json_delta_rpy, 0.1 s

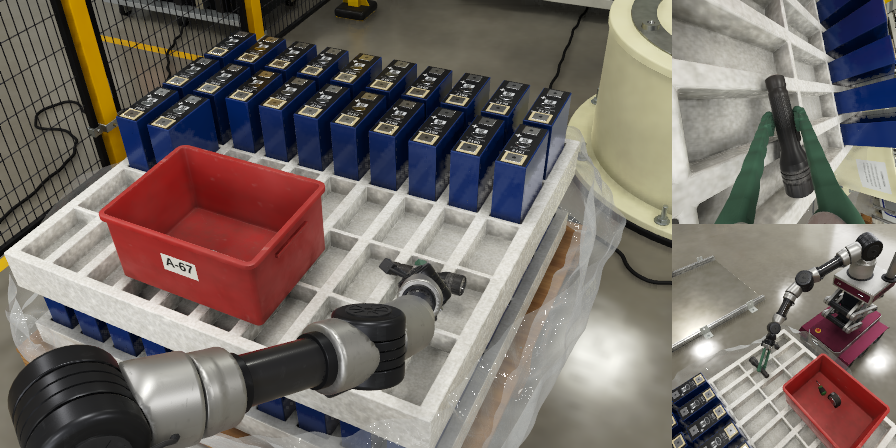R 855 -23 449, 71 36 -60, 64 1 77, 27. Camera -239 -504 1558, 66 41 -63, 48 -87 -6

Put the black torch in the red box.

{"arm": {"position": {"x": -0.4, "y": 0.0, "z": 8.2}, "grip": 0.00}}
